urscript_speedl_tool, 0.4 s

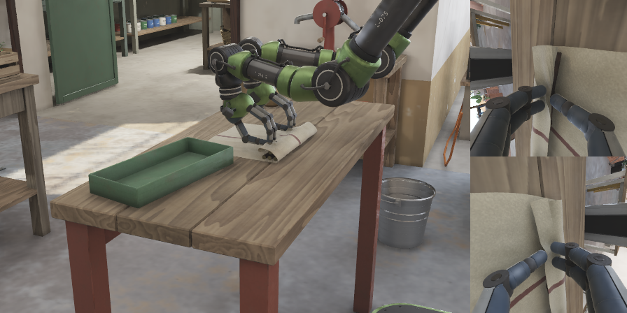R 145 476 1642, 66 68 -32, 61 -73 -29, 4, tips 0 -10 144, 12 11 145, -12 11 146. L 80 475 1507, 66 68 -32, -61 73 30, 5, tips 0 11 143, 12 -12 146, -12 -12 145. Base. Camera 511, 0 33 94, 100 1 0

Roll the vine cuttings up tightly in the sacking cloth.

speedl(in_tool([0.000, -0.012, -0.042, 0.16, 0.00, 0.00]), a=5) # right
rq_move(187) # right
set_thumb([0.000, -0.020, 0.001]) # right
set_index([0.000, 0.021, 0.001]) # right
set_middle([0.000, 0.021, 0.001]) # right
speedl(in_tool([-0.002, 0.011, -0.043, -0.17, 0.00, 0.00]), a=5) # left
rq_move(183) # left
set_thumb([0.000, 0.023, 0.001]) # left
set_index([0.000, -0.021, 0.001]) # left
set_middle([0.000, -0.020, 0.001]) # left
set_base([0.000, 0.000, 0.000])
